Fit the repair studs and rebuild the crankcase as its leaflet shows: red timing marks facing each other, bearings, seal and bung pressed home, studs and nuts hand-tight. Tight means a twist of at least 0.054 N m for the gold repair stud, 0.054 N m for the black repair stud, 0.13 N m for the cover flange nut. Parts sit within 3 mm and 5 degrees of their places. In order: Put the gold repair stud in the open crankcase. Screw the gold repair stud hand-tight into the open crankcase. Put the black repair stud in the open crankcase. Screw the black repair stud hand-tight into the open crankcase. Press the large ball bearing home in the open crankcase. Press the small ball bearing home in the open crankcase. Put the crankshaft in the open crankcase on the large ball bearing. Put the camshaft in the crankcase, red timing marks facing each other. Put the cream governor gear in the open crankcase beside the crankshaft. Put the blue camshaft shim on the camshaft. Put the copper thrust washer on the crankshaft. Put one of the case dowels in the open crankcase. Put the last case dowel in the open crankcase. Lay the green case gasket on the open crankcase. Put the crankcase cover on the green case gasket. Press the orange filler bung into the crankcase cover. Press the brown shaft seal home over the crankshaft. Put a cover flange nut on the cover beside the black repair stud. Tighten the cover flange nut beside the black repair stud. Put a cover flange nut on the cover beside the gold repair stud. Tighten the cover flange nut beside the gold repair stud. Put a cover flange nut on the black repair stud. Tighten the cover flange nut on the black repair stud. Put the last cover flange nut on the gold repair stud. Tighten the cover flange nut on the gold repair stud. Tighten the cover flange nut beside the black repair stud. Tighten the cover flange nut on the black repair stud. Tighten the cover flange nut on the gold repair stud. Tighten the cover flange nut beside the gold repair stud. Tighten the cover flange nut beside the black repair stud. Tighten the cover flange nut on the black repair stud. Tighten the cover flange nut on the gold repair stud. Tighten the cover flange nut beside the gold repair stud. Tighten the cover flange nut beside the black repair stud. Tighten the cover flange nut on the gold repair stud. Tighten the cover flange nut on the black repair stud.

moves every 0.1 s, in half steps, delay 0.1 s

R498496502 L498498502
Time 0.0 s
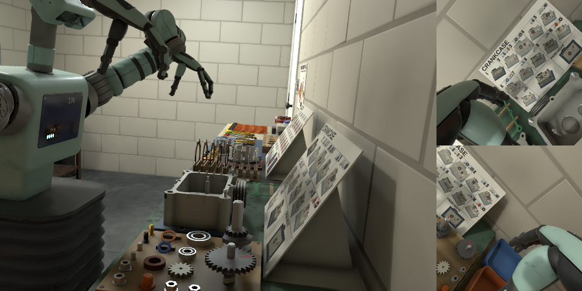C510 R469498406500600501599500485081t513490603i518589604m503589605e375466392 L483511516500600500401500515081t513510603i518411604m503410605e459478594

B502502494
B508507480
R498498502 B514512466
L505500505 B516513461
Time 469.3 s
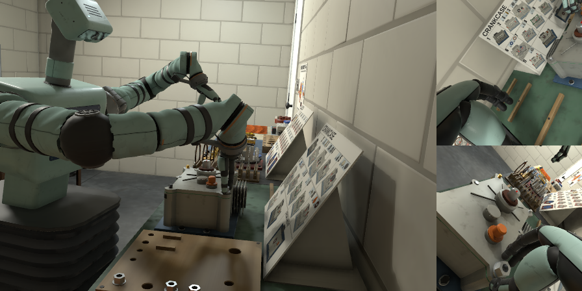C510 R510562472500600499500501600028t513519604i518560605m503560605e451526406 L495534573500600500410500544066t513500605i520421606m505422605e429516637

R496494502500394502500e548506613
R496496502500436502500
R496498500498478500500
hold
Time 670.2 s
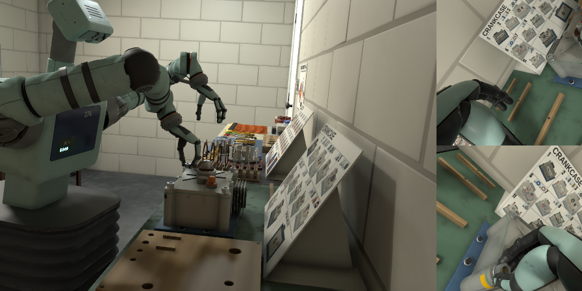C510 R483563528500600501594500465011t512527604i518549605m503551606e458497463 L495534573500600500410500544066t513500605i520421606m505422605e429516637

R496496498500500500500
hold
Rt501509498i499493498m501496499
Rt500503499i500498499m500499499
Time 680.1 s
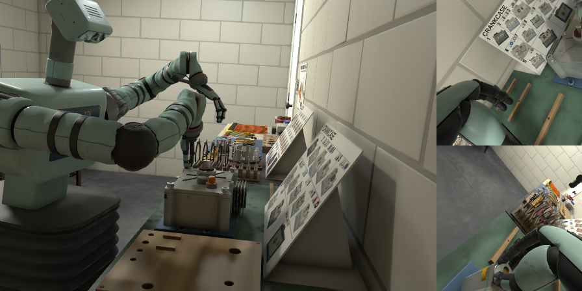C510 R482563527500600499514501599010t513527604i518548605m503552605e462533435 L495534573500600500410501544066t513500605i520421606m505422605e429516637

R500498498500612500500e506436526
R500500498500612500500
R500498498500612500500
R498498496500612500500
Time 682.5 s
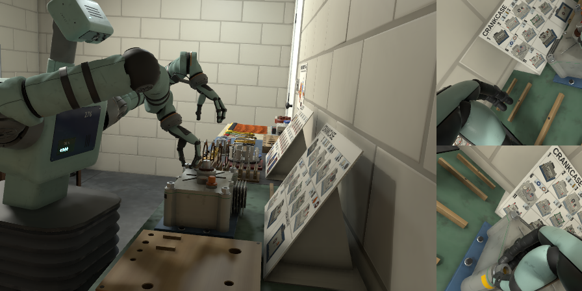C510 R483563528500600501594500467013t513526604i518550605m503552605e458498464 L495534573500600500410500544066t513500605i520421606m505422605e429516637

R496498496500436500500t500496500i500503500m500504500
R498498496500412500500t500494500i499510500m500506500
R498498496500402500500t500496500i499510499
R496498498500400500500i500507500
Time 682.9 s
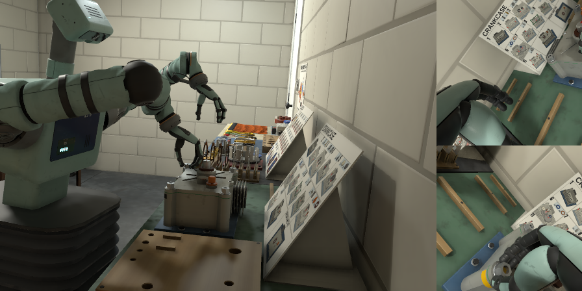C510 R483563528500600500600500508021t513522604i518554606m503556605e462506451 L495534573500600500410500544066t513500605i520421606m505422605e429516637

R496498498502398500500t500499500i500502500
R498496498502398500500i501499500e498584442
R498498498500400500500
R500498498500400500500i500499500
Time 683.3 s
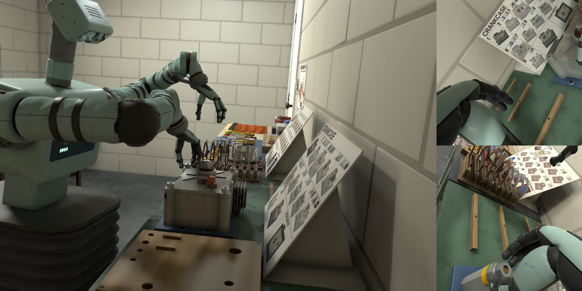C510 R482563527500600500565500576028t513520604i518561605m503559605e463524436 L495534573500600500410500544066t513500605i520421606m505422605e429516637

R500498498502398500500
R498498498502398502500e500544532
R498496498500400502500
R498496498500400500500
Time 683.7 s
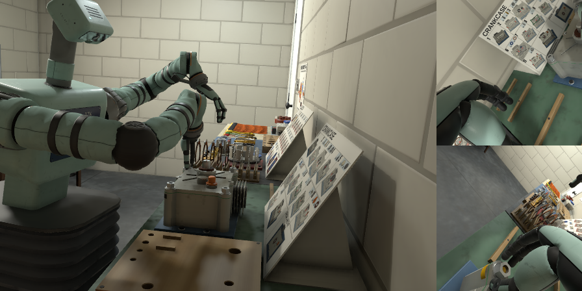C510 R482563527500600500493500600027t513520604i518560605m503559605e463535437 L495534573500600500410500544066t513500605i520421606m505422605e429516637

R498498498500400500500
R498496498500426500500
R498496498500466498500
hold
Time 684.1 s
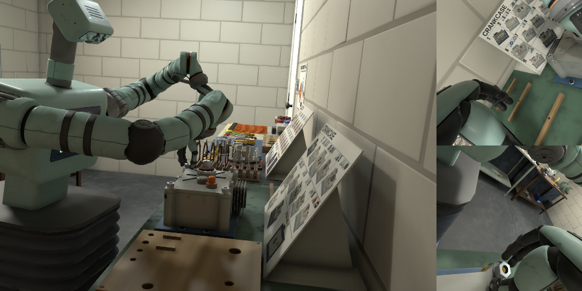C510 R483563527499600500430499571027t513520604i518560605m503559605e464533452 L495534573500600500410500544066t513500605i520421606m505422605e429516637

hold
R496498498
hold
hold
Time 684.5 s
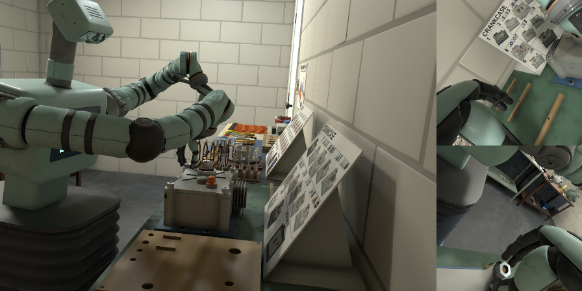C510 R483563527500600500429500570027t513520604i518560605m503559605e464533452 L495534573500600500410500544066t513500605i520421606m505422605e429516637

hold
hold
Rm500499500
Rt500504501i500495500m500494500
hold
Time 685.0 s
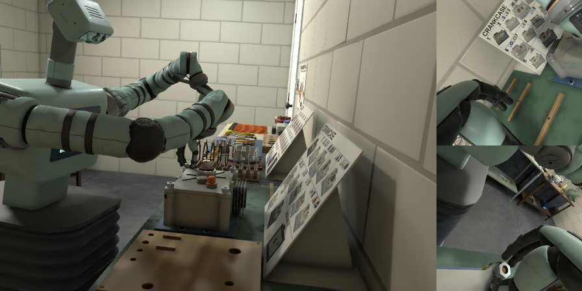C510 R482563527500600500429500570027t513520604i518560605m503559605e464533452 L495534573500600500410500544066t513500605i520421606m505422605e429516637

Rt500504500i500495500m500494500
Rt500505500i500495500m500494500
Rt500506500i500495500m500494500
Ri500495500m500494500
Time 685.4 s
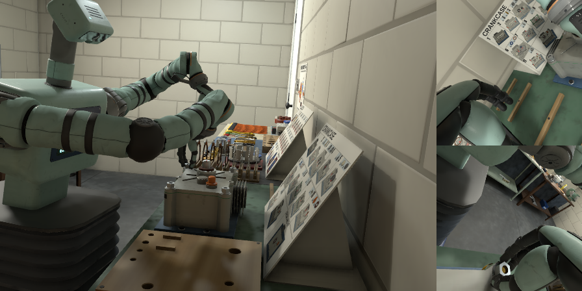C510 R483563527500600500429500570015t513524605i518553605m503551606e464533452 L495534573500600500410500544066t513500605i520421606m505422605e429516637

Rt500506500i500494500m500498500
Rt500501500i500494500m500499499
Rt500507498i500496499m500496499e499510508
Rt501518494i499489496m501492497e495522512
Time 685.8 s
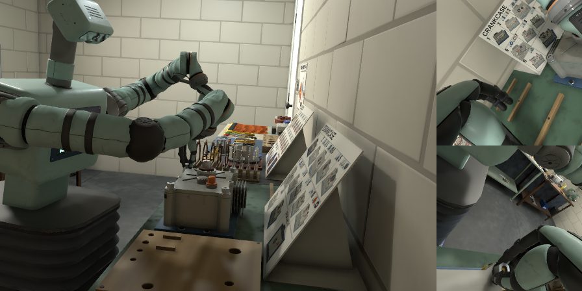C510 R483563527500600500429500570008t513528605i518549606m503549606e464533452 L495534573500600500410500544066t513500605i520421606m505422605e429516637

R496500498500502500500t503527489i499483492m501489496e495526512
R498500498500522500500t504528487i499481491m501490495e499518488
R498500496500542500500i498482491
R496500496500552500500m500491496
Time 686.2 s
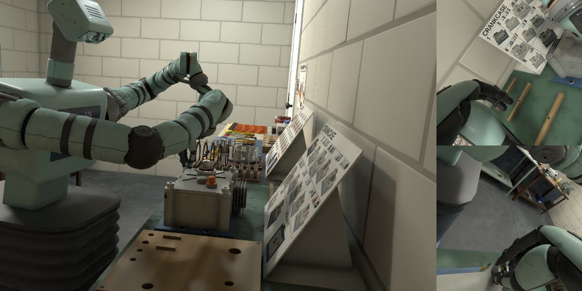C510 R483563527500600500438500578006t512529605i518548606m504546605e463537452 L495534573500600500410500544066t513500605i520421606m505422605e429516637

R496500496500554500500
R496500496500554500500i496483492
R496500498500556500500
R496502498500556502500
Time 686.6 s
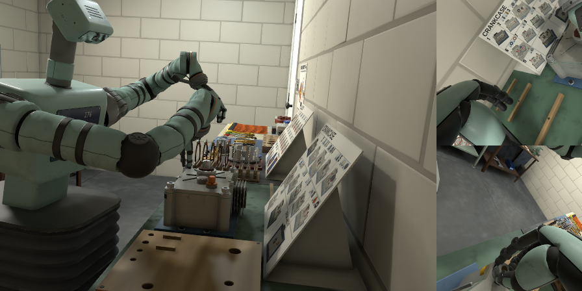C510 R483563527500600500474500597002t511530604i522543604m503547605e463540443 L495534573500600500410500544066t513500605i520421606m505422605e429516637

R496500500502554502500t505525488i495490495m501490495
R496498504502554500500
R497500508500554500500i497496498
R497502516500554502500t505515492e502488496
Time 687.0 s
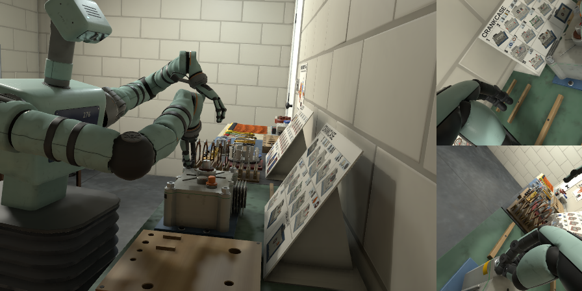C510 R482562525500600500521500598000t512548597i518533599m503540602e462536435 L495533571500600500410500545066t513500605i520421606m505422605e429516637

R499508516500554502500t503507496m501495498e500490498
R499502508500554500500t502501500i499499500m500500502e502480502
R500500506500554500500t502499502
R500498502500500500500i499497499
